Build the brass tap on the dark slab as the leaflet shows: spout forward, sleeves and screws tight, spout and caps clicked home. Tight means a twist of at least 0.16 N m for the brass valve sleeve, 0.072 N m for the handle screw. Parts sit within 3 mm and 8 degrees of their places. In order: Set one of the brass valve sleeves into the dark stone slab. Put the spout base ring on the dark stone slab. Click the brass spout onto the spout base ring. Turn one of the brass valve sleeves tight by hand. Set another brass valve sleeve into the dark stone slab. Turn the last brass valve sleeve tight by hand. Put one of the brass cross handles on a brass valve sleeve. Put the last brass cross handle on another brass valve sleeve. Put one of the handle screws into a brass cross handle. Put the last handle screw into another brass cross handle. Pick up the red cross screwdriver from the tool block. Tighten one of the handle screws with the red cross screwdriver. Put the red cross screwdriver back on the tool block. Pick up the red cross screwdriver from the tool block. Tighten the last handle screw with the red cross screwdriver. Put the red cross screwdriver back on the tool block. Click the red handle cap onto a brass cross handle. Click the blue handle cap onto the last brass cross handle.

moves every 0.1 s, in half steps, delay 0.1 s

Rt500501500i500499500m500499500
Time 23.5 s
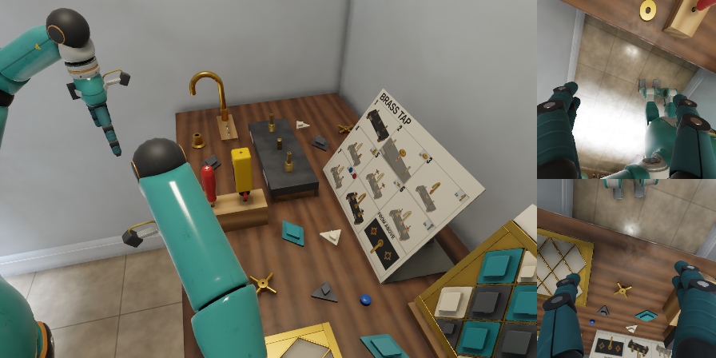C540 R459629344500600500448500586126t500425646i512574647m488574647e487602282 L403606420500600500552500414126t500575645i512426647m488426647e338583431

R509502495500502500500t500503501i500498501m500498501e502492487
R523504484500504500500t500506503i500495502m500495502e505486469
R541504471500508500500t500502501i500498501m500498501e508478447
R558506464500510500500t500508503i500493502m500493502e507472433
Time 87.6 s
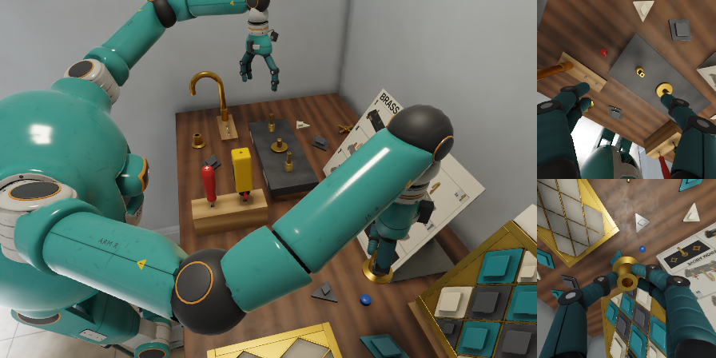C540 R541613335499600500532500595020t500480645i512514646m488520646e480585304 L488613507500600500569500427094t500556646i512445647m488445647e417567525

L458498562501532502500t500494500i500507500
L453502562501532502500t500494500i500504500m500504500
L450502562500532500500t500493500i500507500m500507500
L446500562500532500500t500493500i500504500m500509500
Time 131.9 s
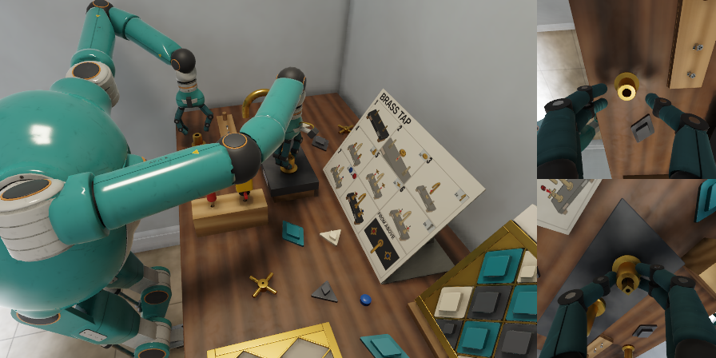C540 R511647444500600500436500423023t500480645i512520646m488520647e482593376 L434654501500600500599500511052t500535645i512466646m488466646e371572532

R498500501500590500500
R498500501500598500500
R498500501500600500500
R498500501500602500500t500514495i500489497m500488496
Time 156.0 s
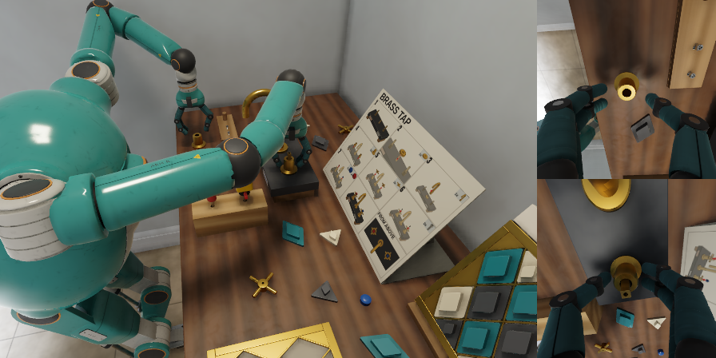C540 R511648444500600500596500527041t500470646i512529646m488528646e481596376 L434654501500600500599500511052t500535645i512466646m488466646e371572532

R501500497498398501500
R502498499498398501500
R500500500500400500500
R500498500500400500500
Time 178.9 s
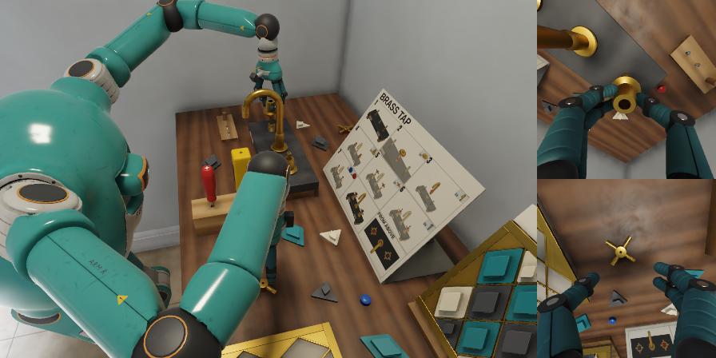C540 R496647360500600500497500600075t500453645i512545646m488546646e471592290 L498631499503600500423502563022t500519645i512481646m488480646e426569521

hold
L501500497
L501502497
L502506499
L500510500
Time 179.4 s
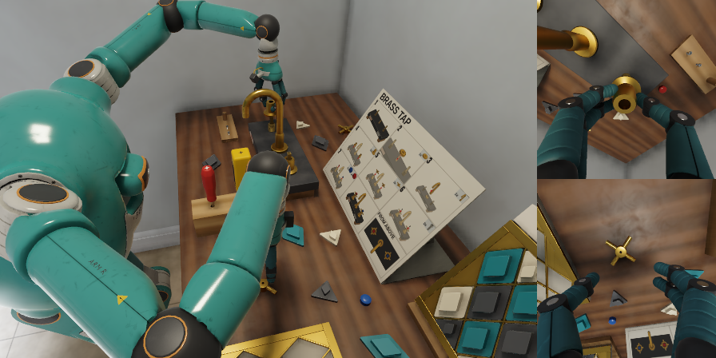C540 R496647360500600500497500600075t500453645i512545646m488546646e471592290 L498632498503600500423502564022t500519645i512481646m488480646e426569521

L500512500
L500514500
L500516500
L500516500
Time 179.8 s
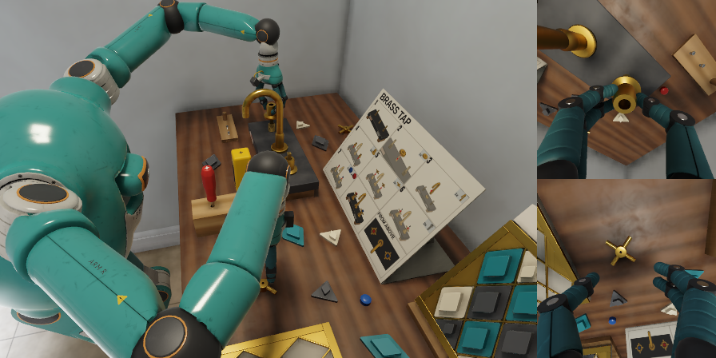C540 R496647360500600500497500600075t500453645i512545646m488546646e471592290 L498635498503600500423502564022t500519645i512481646m488480646e426570522

L500514500
L500514500
L500514500
L500514500
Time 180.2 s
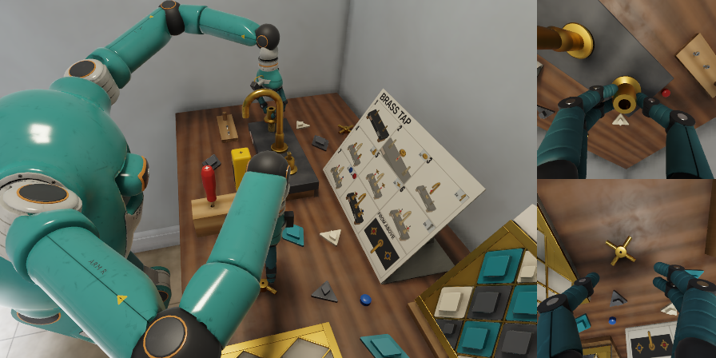C540 R496647360500600500497500600075t500453645i512545646m488546646e471592290 L498638498503600500423502564022t500519645i512481646m488480646e426572522

L500512500
L500510500
L500510500
L500510500
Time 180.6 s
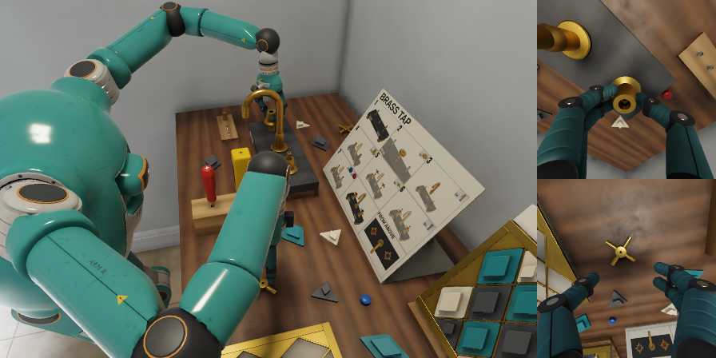C540 R496647360500600500497500600075t500453645i512545646m488546646e471592290 L498641498503600500423502564022t500519645i512481646m488480646e427573522

L500508500
L502508499
L502508499
L500506500
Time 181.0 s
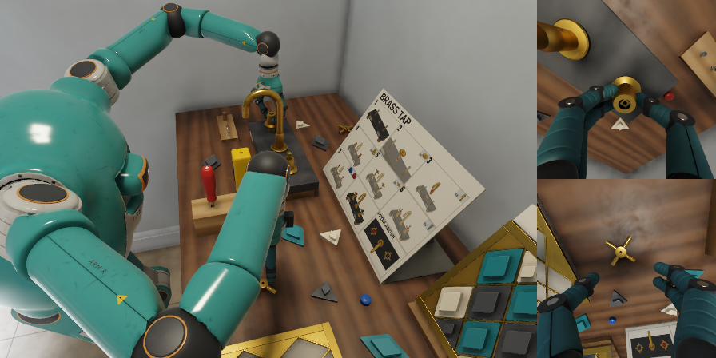C540 R496647360500600500497500600075t500453645i512545646m488546646e471592290 L499643498503600500423502564022t500519645i512481646m488480646e427573522

hold
L500500500
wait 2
L500504500t500482494i500516494m500517494
L500508500e502496499
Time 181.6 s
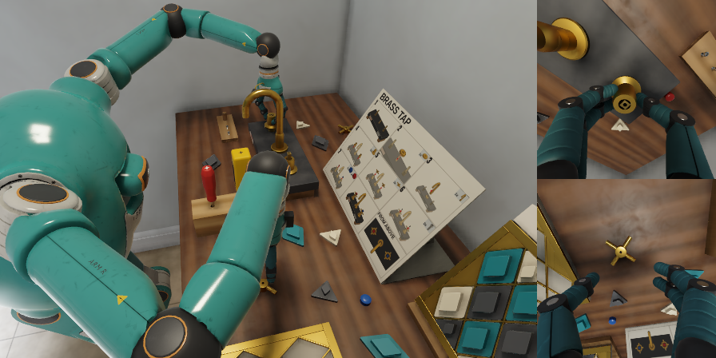C540 R496647360500600500497500600075t500453645i512545646m488546646e471592290 L499644498503600500423502564022t500520645i512481646m488480646e427574522

L500510500t500483494i500514495m500515494
L500508500t500483494
L501506502m500514495
L500510500i500513495
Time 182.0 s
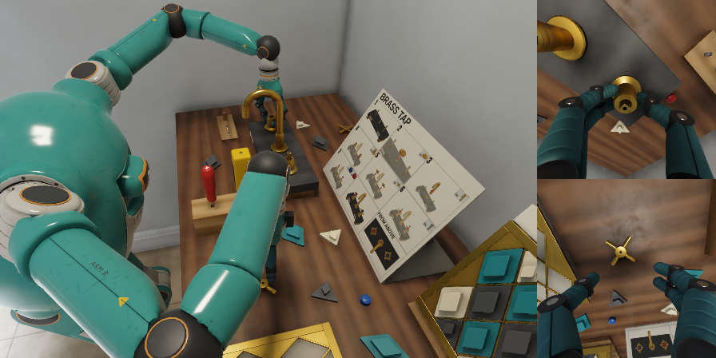C540 R496647360500600500497500600075t500453645i512545646m488546646e472593290 L499646498503600500423502564022t500520646i512481646m488481646e427574522

L503508501499500503500
L503506501500500504500
L502504503
L502506503
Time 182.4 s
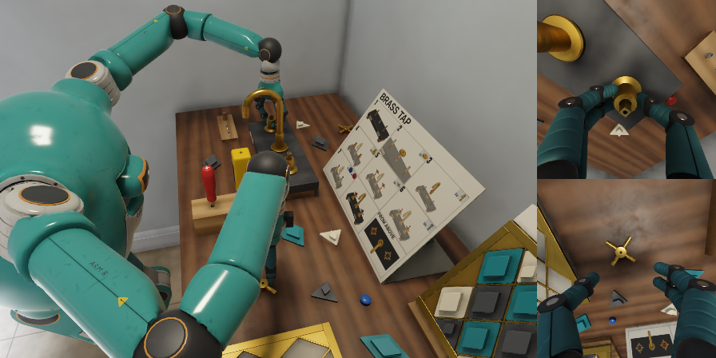C540 R496647360500600500497500600075t500453645i512545646m488546646e472593290 L499647498501600500423500564022t500520646i512481646m488481646e429574521

hold
hold
L501506502500520500500
L501506502500546500500
L501506502500572500500
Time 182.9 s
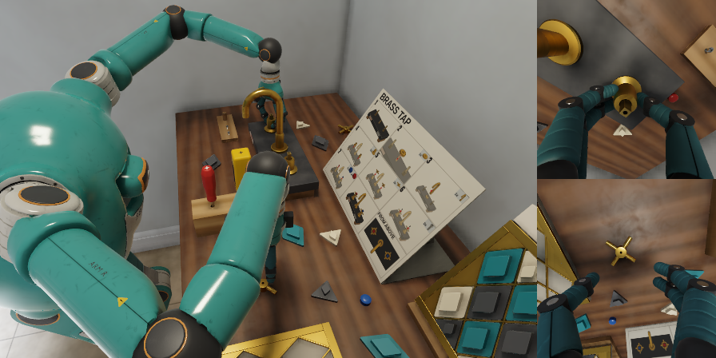C540 R496647360500600500497500600075t500453645i512545646m488546646e472593290 L499647498501600500434500575022t500520646i512481646m488481646e429575521

L501506502501592502500
L500506500501602502500
L500506500500602500500e500502500
L500506500500602500500
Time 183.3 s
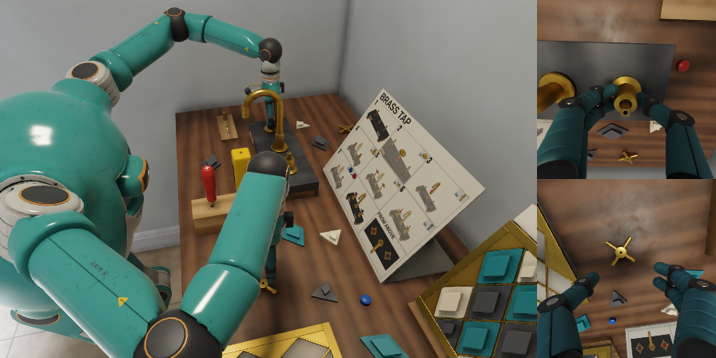C540 R496647360500600500497500600075t500453645i512545646m488546646e472593290 L499647498501600500500500600022t500520646i512481646m488481646e429576522

L500508500500604500500
L498506501501602502500
L497506499501602502500
L497506499501604502500i500512496m500513495
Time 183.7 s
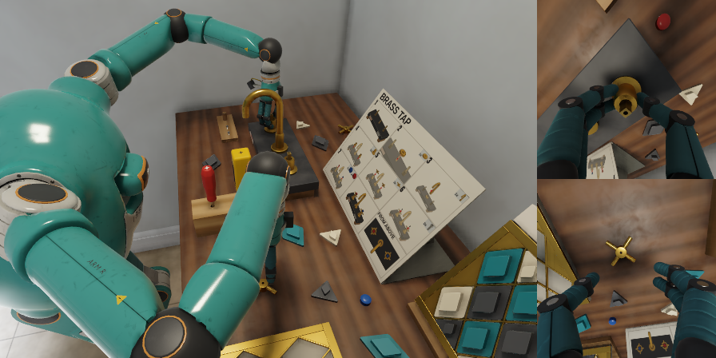C540 R496647360499600500497500600075t500453645i512545646m488546646e471592290 L499647498501600500569499572022t500520646i512482646m488481646e429577522

L498506501499602503500
L498508501499602503500e500502500
L497508499500602500500
L497506502500604500500
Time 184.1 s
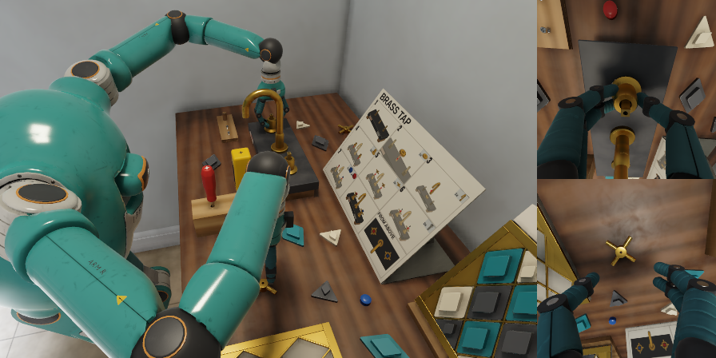C540 R496647360500600500497500600075t500453645i512545646m488546646e471592290 L499647498501600500600499503022t500520646i512481646m488481646e429578522

L497506502501602502500
L497506502501602502500
L497506502501602502500
L498508504501602502500e500502500
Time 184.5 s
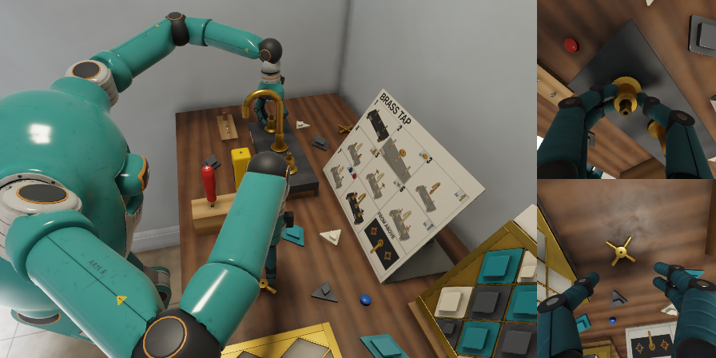C540 R496647360500600500497500600075t500453645i512545646m488546646e471592290 L499647498501600500574499433022t500520646i512482646m488481646e429580522

L498508504501602502500
L498508504501602502500
L498508504501602502500
L499506503500602500500
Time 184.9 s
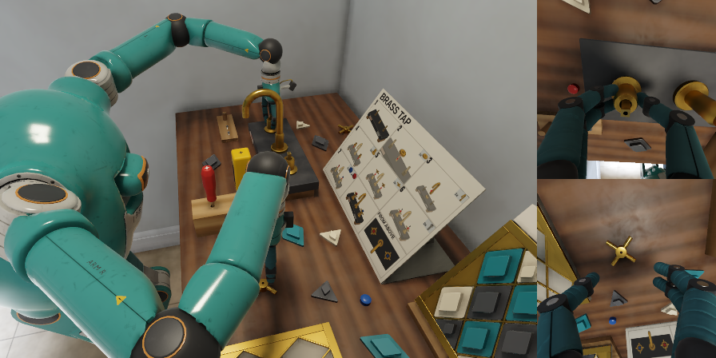C540 R496647360500600500497500600075t500453645i512545646m488546646e471592290 L499647498500600500507500400022t500520646i512482646m488481645e429581523

L499506503500602500500
L499506503502602499500e501502502
L502508503503602501500
L502506503503602501500
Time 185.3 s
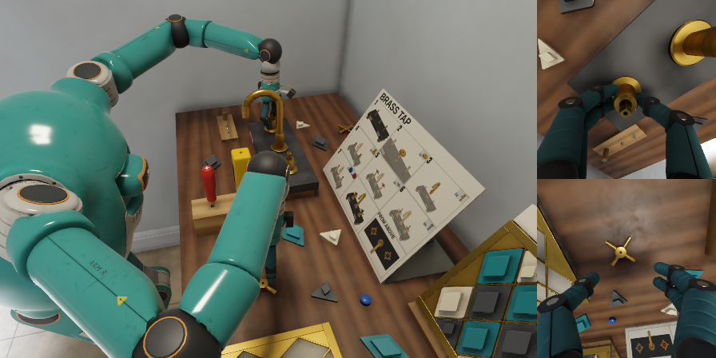C540 R496647360499600500497500600075t500453645i512545646m488546646e472593290 L499647498500600500436500423022t500520646i512482646m488481645e429582523

L502506503500604500500
L501508502500602500500e500502500
L501508502500598500500t500483493m500512496
L501506502502582499500
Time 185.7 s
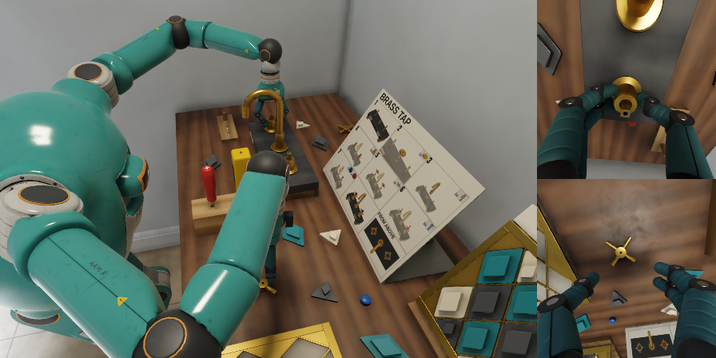C540 R496647360500600500497500600075t500453645i512545646m488546646e472593290 L499647498500600500401500488022t500520646i512482646m488481645e429582523

L501506502502560499500
L503506501500532500500
hold
L503506501500502500500
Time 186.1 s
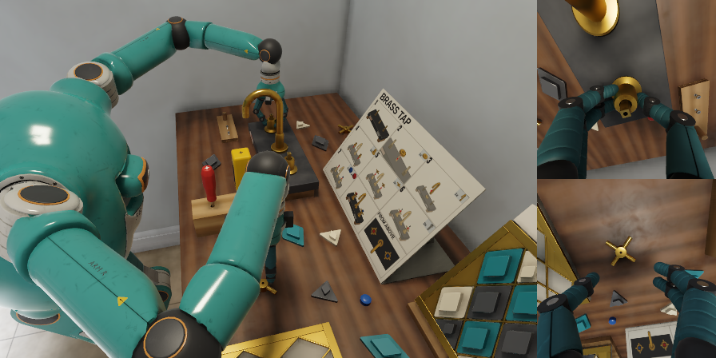C540 R496647360500600500497500600075t500453645i512545646m488546646e472593290 L499647498500600500401500516022t500521645i512482646m488481645e429583523

hold
Lt500487496i500508498m500509498
Lt500495498i500503499m500503499
Lt500501500i500499500m500499500
Lt500502500i500498500m500498500
Lt500503500i500496500m500496500
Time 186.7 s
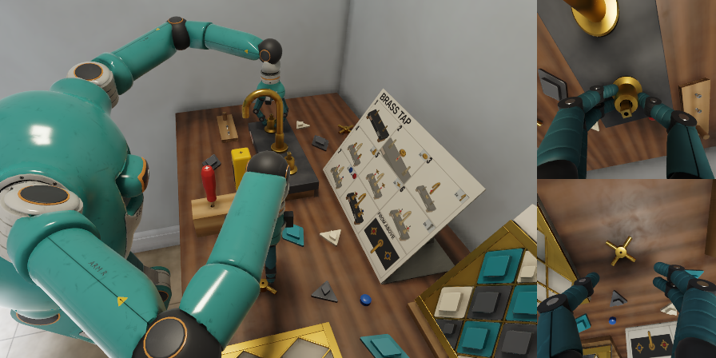C540 R496647360500600500497500600075t500453645i512545646m488546646e472593290 L499648498500600500401500517026t500523646i512480646m488480646e429583523

Lt500503500i500495500m500495500
Lt500507500i500493501m500493501
Li500494501m500494501
Lt500504500i500495501
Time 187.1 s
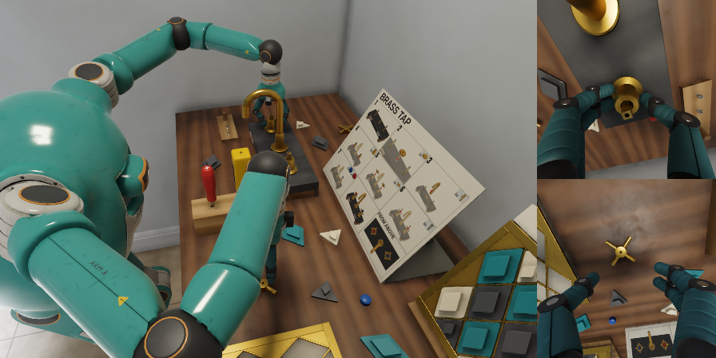C540 R496647360500600500497500600075t500453645i512545646m488546646e472593290 L499648498500600500401500517038t500529646i512474646m488474646e429583523

Lt500501500
L498500501500496500500
L498500501500478500500m500499500
L500500500500456500500
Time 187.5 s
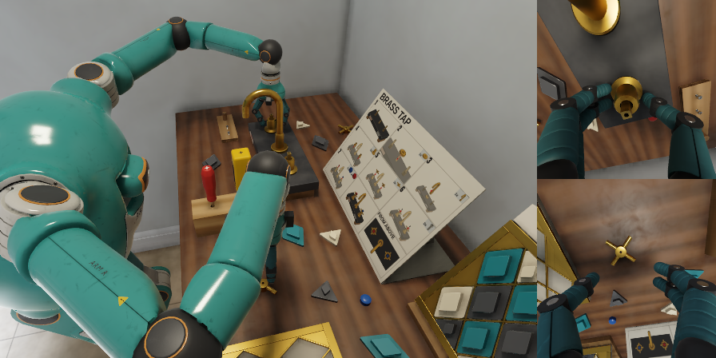C540 R496647360500600500497500600075t500453645i512545646m488546646e472593290 L499648498500600500400500510042t500531646i512472647m488472647e429583523

L500502500500430500500
L500502500500410500500e501492497
L500500500500402500500
L502498499500400500500
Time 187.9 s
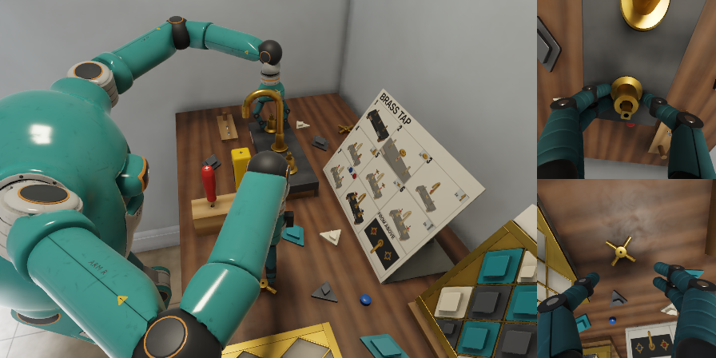C540 R496646360500600500497500600075t500453645i512545646m488546646e471592290 L499648498501600500414501450042t500531646i512471647m488471647e429582523

L498504501498398501500
L498500501500398500500
L498500501500398500500e500492500
L500500500500398500500
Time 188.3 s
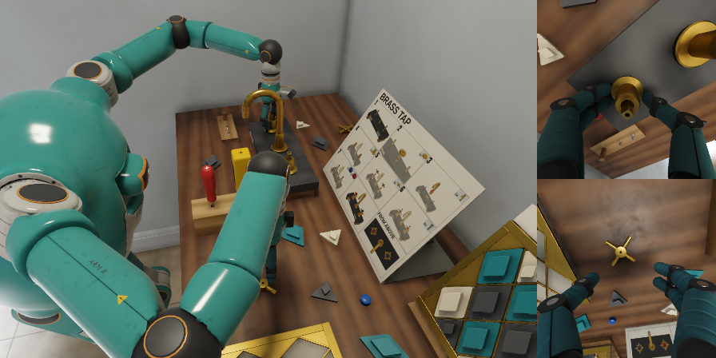C540 R496647360500600500497500600075t500453645i512545646m488546646e472593290 L499648498500600500473500404042t500531646i512471647m488471647e429581523

L500498500500398500500
L502496499499398498500
L500502500500398500500
L498502501500398500500e501490497
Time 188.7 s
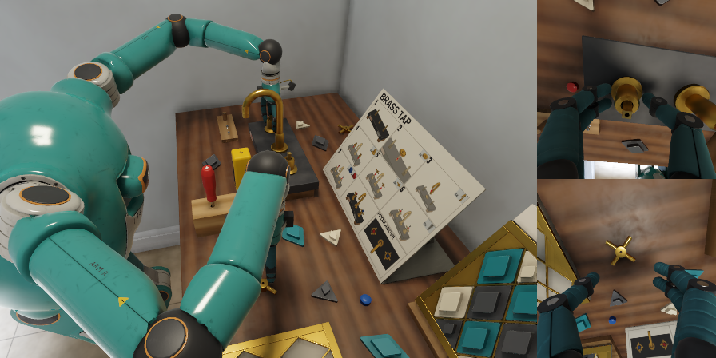C540 R496647360500600500497500600075t500453645i512545646m488546646e472593290 L499648498500600500547500412042t500531646i512471647m488471647e429581523

L500500500500398500500
L502500499500398500500
L500504500500398500500
L500498500500398500500
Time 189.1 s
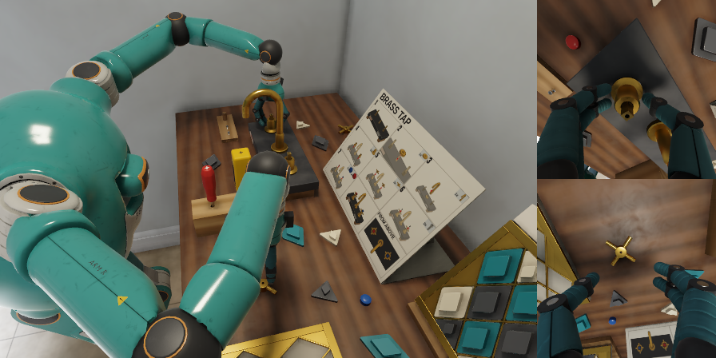C540 R496647360499600500497500600075t500453645i512545646m488546646e472593290 L499648498500600500595500470042t500531646i512471647m488471647e429579522

L500498500500398500500
L500500500500398500500e501490497
L500500500500398500500
L500498500500400500500
